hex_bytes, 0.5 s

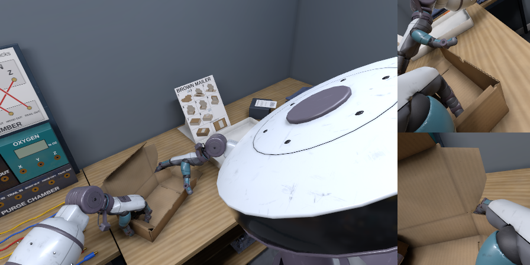R -181 759 718, -45 64 -62, -75 11 66, 119, tips 25 -45 130, 30 159 131, 6 156 137. L -285 785 561, 1 100 -1, -71 0 -70, 29, tips 22 -23 154, 22 -89 155, 9 -55 90. Base. Camera 808, -5 57 82, 100 9 0

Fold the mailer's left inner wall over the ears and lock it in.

8028307D58008008000008108028077FE7EE8038017E6808800800800800800800C30800800800800800800800800800800800800
